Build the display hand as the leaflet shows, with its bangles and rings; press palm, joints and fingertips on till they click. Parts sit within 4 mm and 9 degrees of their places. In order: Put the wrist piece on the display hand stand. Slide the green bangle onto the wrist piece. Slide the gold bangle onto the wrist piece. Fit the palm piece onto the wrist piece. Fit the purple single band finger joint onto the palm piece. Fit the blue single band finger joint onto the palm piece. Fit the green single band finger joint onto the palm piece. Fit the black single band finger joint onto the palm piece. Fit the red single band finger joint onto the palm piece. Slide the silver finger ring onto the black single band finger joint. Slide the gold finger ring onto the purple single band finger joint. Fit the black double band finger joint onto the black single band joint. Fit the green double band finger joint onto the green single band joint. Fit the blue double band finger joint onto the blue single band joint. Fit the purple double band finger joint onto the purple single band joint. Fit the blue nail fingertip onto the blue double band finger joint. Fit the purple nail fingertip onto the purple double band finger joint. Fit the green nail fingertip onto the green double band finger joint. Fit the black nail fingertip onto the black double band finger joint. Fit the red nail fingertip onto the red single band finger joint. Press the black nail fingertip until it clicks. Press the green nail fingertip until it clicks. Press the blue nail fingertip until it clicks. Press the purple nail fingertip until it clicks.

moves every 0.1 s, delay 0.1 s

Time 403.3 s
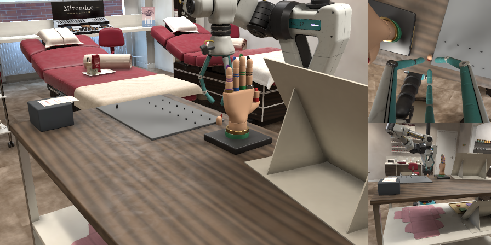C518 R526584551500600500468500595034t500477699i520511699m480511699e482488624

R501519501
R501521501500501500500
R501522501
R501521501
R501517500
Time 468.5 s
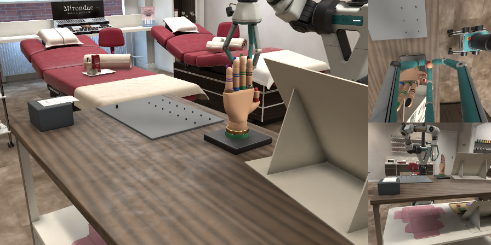C518 R544557542499600503600501498013t500486698i512507698m490506698e543478629

R513488489500519501500
R514489488501519501500
R515491486501518501500
R516492484501516501500
R515495480500513501500e513496479
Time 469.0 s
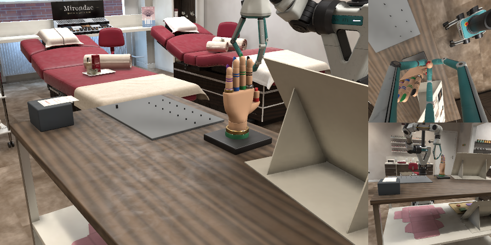C518 R549553536499600504595503470013t500486698i512506698m490506698e548475622

R512497476500510501500
R507499474499507501500i491494497m507497498
R502501475499505501500
R496504479
R493508485
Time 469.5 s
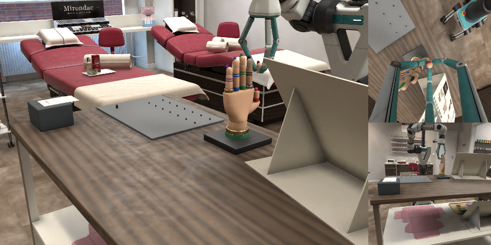C518 R551553526498600504591504459013t500487698i512507698m490506698e553476612

R494511491
R496513495
R499513498
R501511499500501500500
R502509500
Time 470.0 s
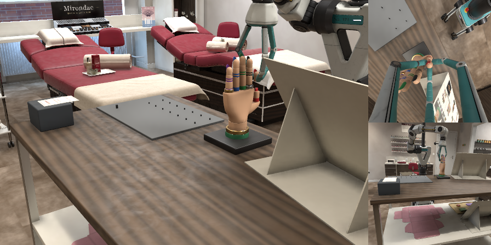C518 R549559523498600504591503459013t500487698i512506698m490506698e553480610

R502506500
R502504500
hold
hold
hold
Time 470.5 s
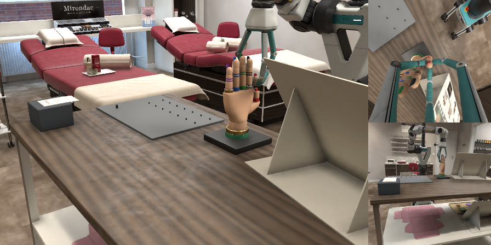C518 R549561523498600504591503459013t500487698i512506698m490506698e552481610

hold
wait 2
Ri490494496
hold
hold
R501499499501500500500
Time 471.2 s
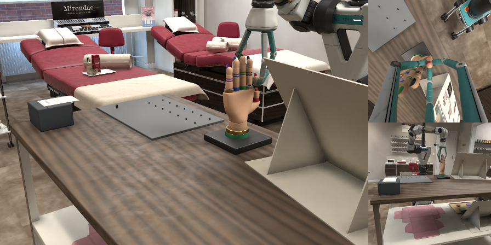C518 R549561523498600504591503459012t500487698i511507698m490506698e552481610

R501499499502500500500
R501501498504500500500
R501502497505500499500
R502502497506500499500
R502501497
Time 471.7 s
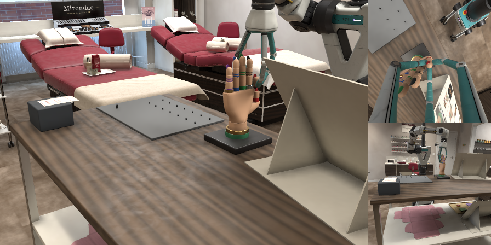C518 R549562523499600510591505459012t500487698i511507698m490506698e555483605

R502501498503500500500
hold
R501501500
hold
R502501500
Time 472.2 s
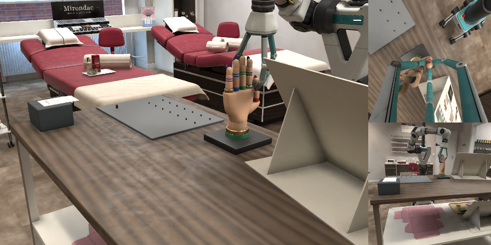C518 R549562522500599513591506459012t500487698i511507698m490506698e556485603

R502501500
R502501500
R501501500t501505499i493494497m504497498
R501502500t500503500i495495498m502498499
hold
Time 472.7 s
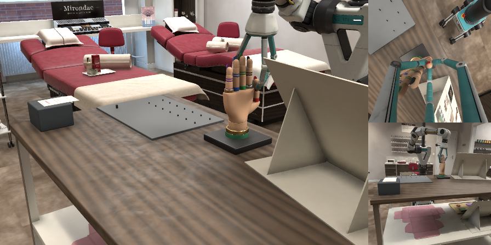C518 R549563522499599512591506459013t500486698i511506698m490505698e555485603

R502501500
Rt501505498i494495498m504498499
Rt501506497i493495497m505497498
Rt501507498i492494497m507497498
hold
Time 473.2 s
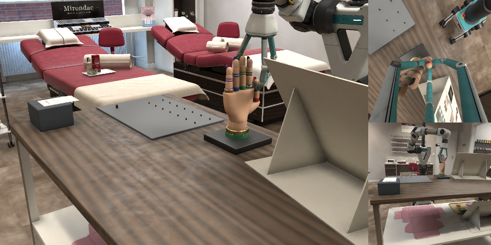C518 R549563522499599512591506459012t500487698i511506697m490505698e555485603

Rm506497498
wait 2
Rt501507498
Rt501507498
hold
R502500501499500501500
R502500501498500502500
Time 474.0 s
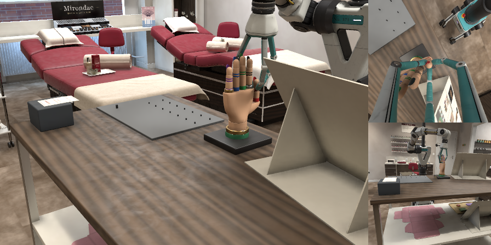C518 R549564522499599512591506459012t500487698i511506698m490505698e555485603

R502500501498500503500
R502500501498501503500
R502501500
R501502500
R501502500
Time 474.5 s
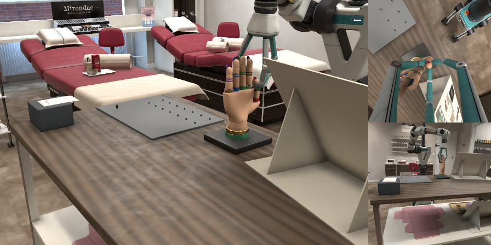C518 R549564522496599510590508458012t500487698i511506697m491506698e555483605

R501502500
R501502500
R501503500
hold
hold
Rt501507497i492495497m505496498
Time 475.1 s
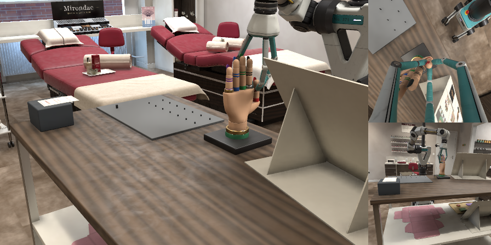C518 R549564522496599510590508458012t500487698i511506697m491505698e555483605

hold
hold
hold
hold
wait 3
R501501501
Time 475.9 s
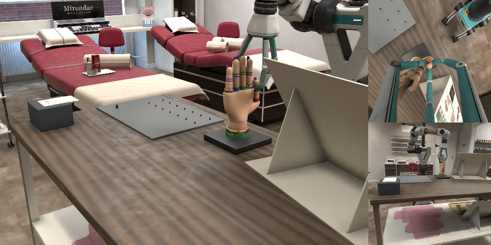C518 R549564522496599510590508458012t500487698i511506697m491505698e555483605

R501500500
R501499500t501505499i494496498m504496499
Rt500502500i498499500m501499500
R502499500t500499500i501500500m499500500
Ri501501500m499501500
Rt500498500i501501500m498501500
Rt500498500i502501500m498501500
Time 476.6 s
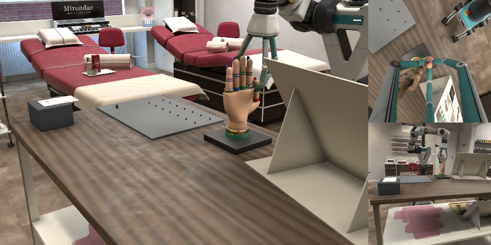C518 R549564522496599510590508458017t500484698i513507698m488507698e555483605

R501498500
Rt500499500m497502500
R501498500499500500500t500498501i502501501m496502501
R501498501497499499500t500497501i503502501m496502501
R500496502494499498500m497502501
R499495503493499497500
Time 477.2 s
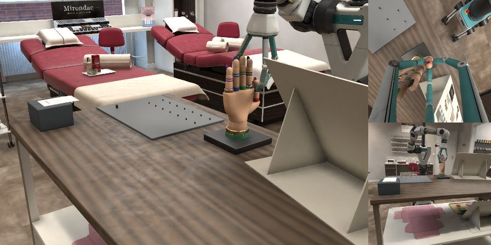C518 R549564522497600506591505458025t500481699i517509699m483509699e553482607

R500494503492499497500t500499500
R501496502
R501497501
hold
hold
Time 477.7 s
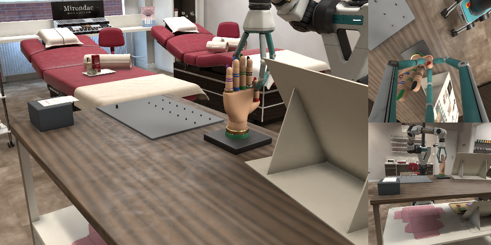C518 R549562523500600499591500459027t500480699i517509699m483510699e550482613

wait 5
Rm501500500
Rt500504499i495497499m506496498
Rt500500501i500500501m501499500
Rt500502500i497499500m503498500
Rt500507498i491495497m509495497
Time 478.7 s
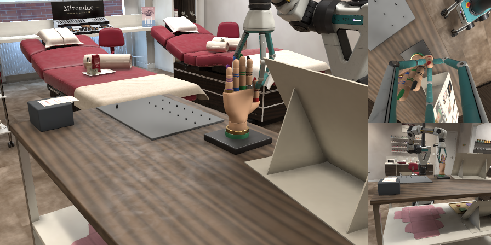C518 R549562523500600500591500459023t500481699i515509699m485508699e550482612

Rt500501500i500501500m499501500
Ri501501501m499501501
Rt500502500i495497499m505498499
Rt500509497i488493496m512493496
Rt500513496i484490494m516490494
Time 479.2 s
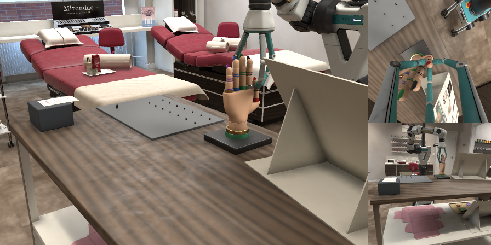C518 R549562523500600500591500459015t500485699i512507699m489506698e550482612

Rt500513496i483490493m517490493
Rt500512496
hold
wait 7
R502499501499500499500
R502500501498500499500
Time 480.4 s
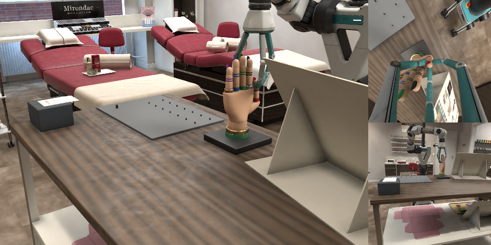C518 R549562523500600499591500459013t500486698i511507699m490506698e550482613

R502501501498500499500
R502502500
R502503500
R501504500
R501505500
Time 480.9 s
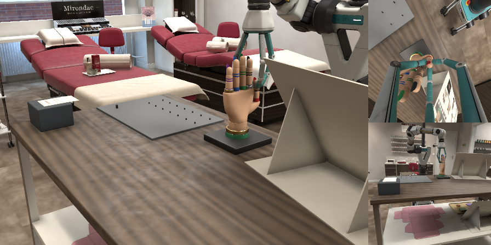C518 R549563523501600497591498459013t500486698i511507698m490506698e549482614

R502505500
R502506500
R502507500
R502507500
R502506500
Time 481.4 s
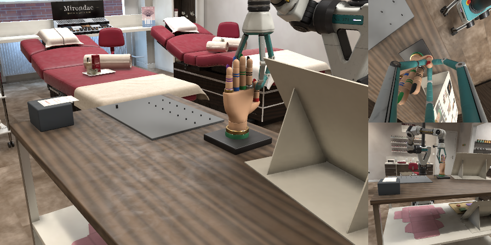C518 R549564523501600497591498459013t500486698i511507698m490506698e548483614

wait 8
R502506501
hold
R501507501
Ri485489493m516492493
hold
hold
hold
hold
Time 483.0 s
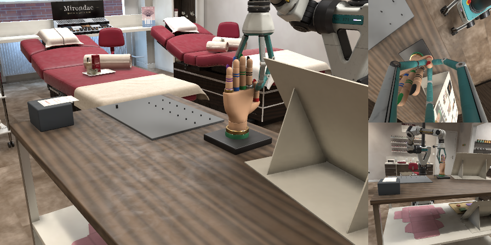C518 R549564523501600497591498459013t500486698i511507698m490506698e548483614

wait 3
R502505500m515491495
R502504500
R502502500
R502501500
R502500500
R502499500
R502498501
R502497501
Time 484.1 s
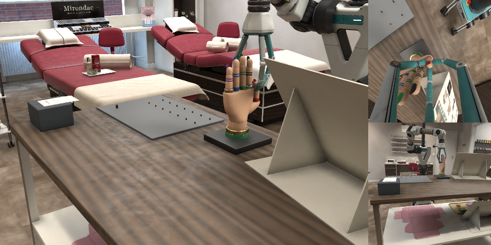C518 R549564523501600497591498459013t500486698i511507698m490506698e548482614

hold
hold
hold
R502497500
R503497501
Rm516491493
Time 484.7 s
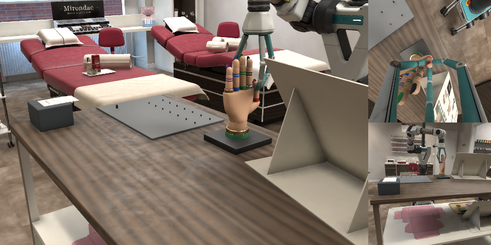C518 R549564523501600498591498459013t500486698i511507698m490506698e548482614

hold
R502497500
hold
hold
hold
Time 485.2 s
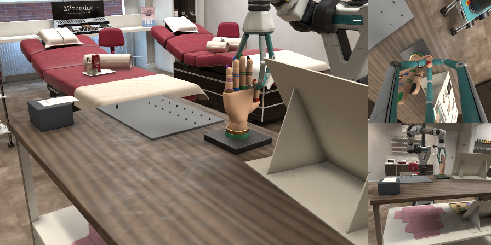C518 R549563523501600497591498459013t500486698i511506698m490506698e548482614

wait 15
R502497500
R502496500
hold
Rm516490493
hold
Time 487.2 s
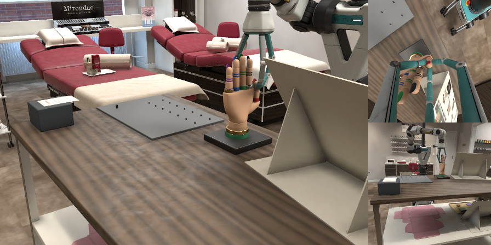C518 R549563523501600498591498459013t500486698i511506698m490506698e549482614

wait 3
R501496501
hold
hold
R502496500
hold
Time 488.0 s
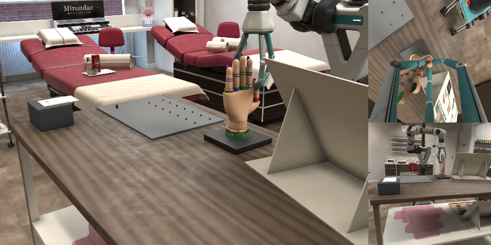C518 R549563523501600497591498459013t500486698i511506698m490506698e548482614

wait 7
R502496500
R502495500
hold
R502495501
R502494501
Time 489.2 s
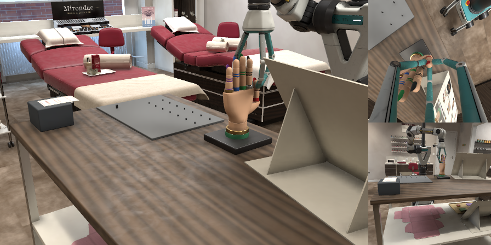C518 R549562523501600498591498459013t500486698i511506698m490506698e549482614

R502494500
R502494500
R502496500
hold
hold
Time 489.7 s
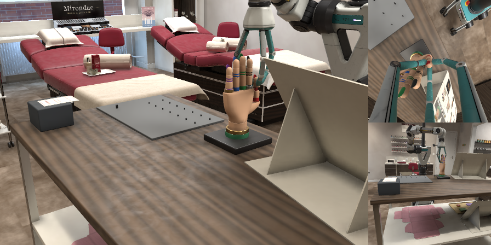C518 R549560523501600497591498459013t500486698i511506698m490506698e549481614

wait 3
R501501500
hold
hold
Rt501511496i485489494m516489492
hold
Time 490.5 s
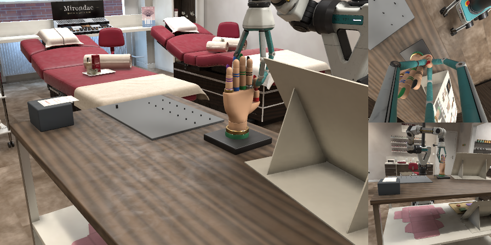C518 R549561523501600498591498459013t500486698i511506698m490506698e549481614

hold
Rt501512496m515491493
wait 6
R502498499
R502498498501502502500
R503498497502503503500t501513496i484491493m514490493
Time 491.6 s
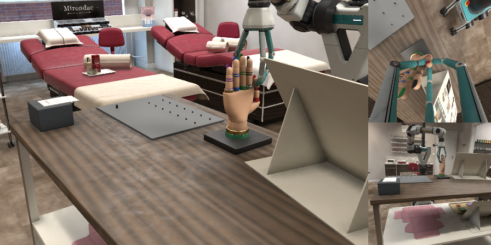C518 R549561523501600498591498459013t500485698i512505698m491505698e549481614

hold
hold
hold
hold
R502500500
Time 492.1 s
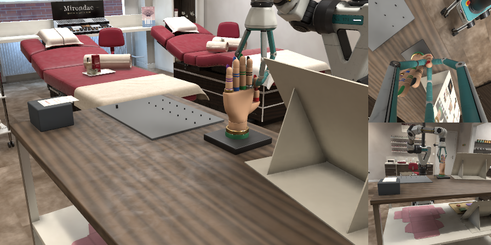C518 R549561522499600499590501457013t500485698i511506698m490505698e551481612

R502501500
R502502500
R501502500
R501502500
R501503500
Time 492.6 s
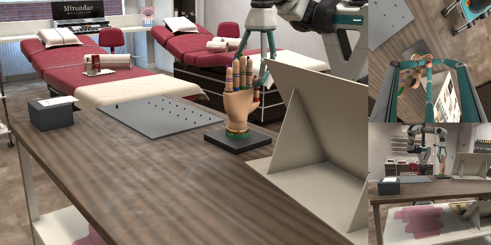C518 R549561522499600499590501457013t500485698i511506698m490505698e550481612

R501504500
R501504500
Rt501512496i485490494m514491494
hold
hold
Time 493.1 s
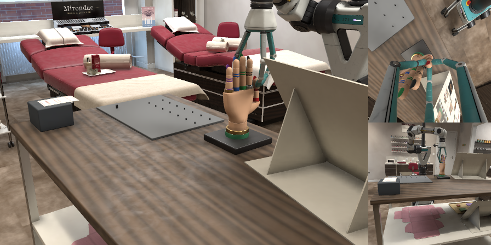C518 R549562522499600499590501457013t500485698i511506698m490505698e550481612

hold
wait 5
R502501500
R502500500499499500500
R502500501498497500500
R502500501496496500500
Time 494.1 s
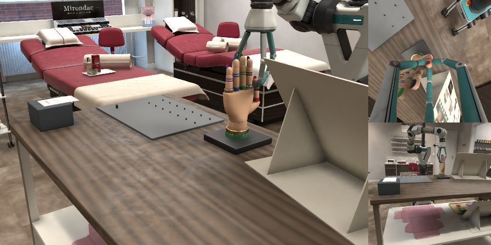C518 R549562522499600499590501457013t500485698i511506698m490505698e550481613

R502501501496496500500t501513496i486489494
hold
hold
hold
R502502500t501512497m514492494
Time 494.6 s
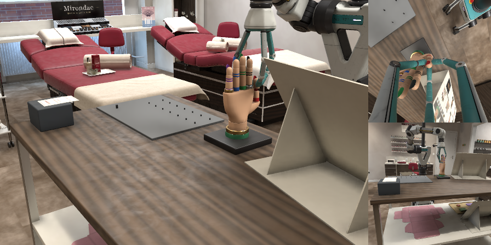C518 R549562522499600495592499461013t500485698i511506698m490505698e549481615

R502503500
R502504500
R502505500t501513496
R502506500
hold
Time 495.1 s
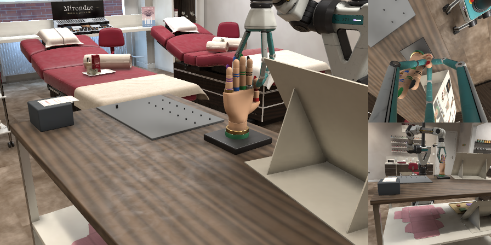C518 R549562522499600494592499461013t500485698i511505698m490505698e548481615

R501506500
hold
hold
hold
hold
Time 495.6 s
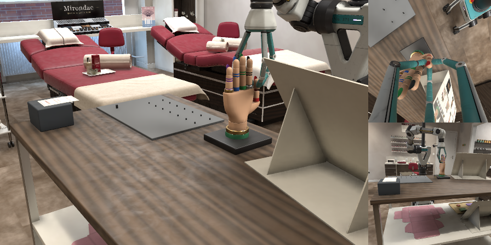C518 R549562522499600494592499461013t500485698i511506698m490505698e548481615

hold
hold
hold
hold
R501503501
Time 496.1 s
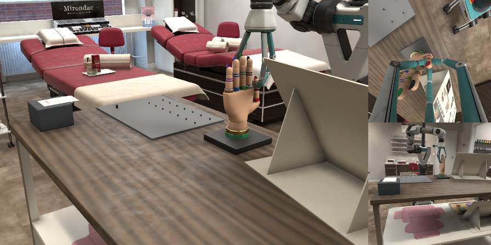C518 R549562522499600494592499461013t500485698i511506698m490505698e548481615

R501502501
R501501501
R502499501
R502498501
R502498501t501512496m513490494
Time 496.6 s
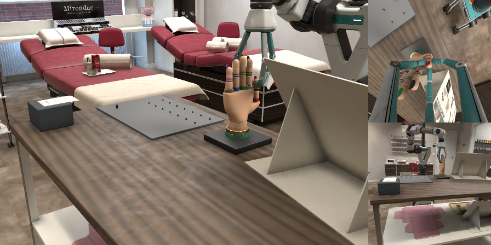C518 R549562522499600495592499461013t500485698i511506698m491505698e548481615

R502497500t501513496
R502496500
hold
hold
hold
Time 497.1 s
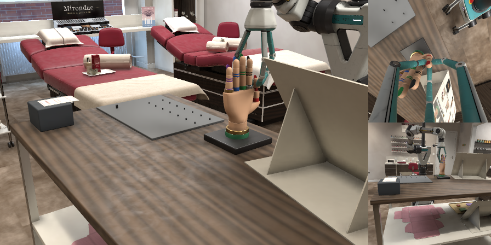C518 R549561522499600495592499461013t500485698i511506698m490505698e549480615

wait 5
R502498501498500501500
R502497501497499501500
R501495502495499501500
R501496501495499501500e497496511
R501497501496500501500
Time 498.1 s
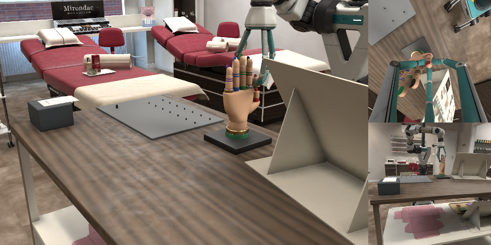C518 R549560522498599490592498462013t500485698i511506698m490505698e547479619

R501498501497500501500t501514496m512491495
R501500500
R501502500
R502503500
hold
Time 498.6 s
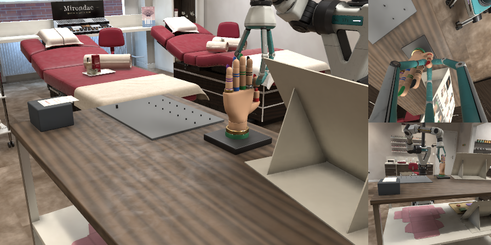C518 R549561522497599487592498462013t500485698i511506698m490505698e547478621

R502501500
hold
hold
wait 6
R502499499501501500500
R502499499502501500500
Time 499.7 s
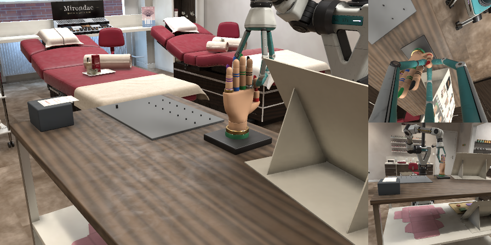C518 R549561522497599487592498462013t500485698i511506698m490505698e547478620

R502499499502501500500
hold
R501500500
hold
R500501500
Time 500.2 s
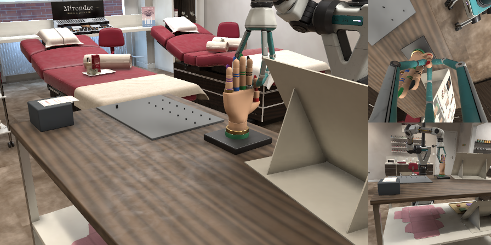C518 R549561522497599489592498461013t500485698i511506698m490505698e548479619

R501501500
R501501500
R502501500
R502502500
hold
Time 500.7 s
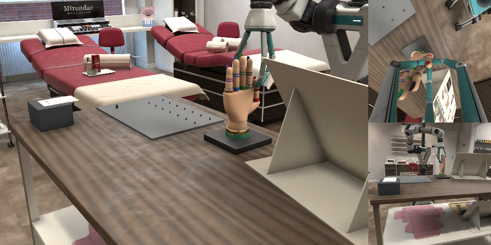C518 R549562522497599489592498461013t500485698i511506698m490505698e547479619

Rt501513496i486488494m512492495
hold
Rt501513495
hold
hold
hold
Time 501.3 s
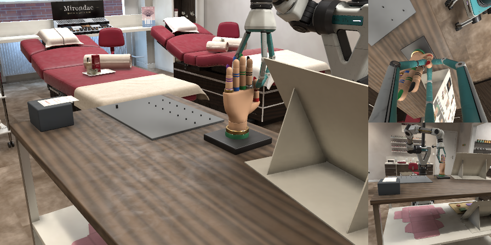C518 R549562522497599489592498461013t500485698i511506698m490505698e547479619

R502500500
hold
hold
hold
R502500500502500499500
R501501499503500497500
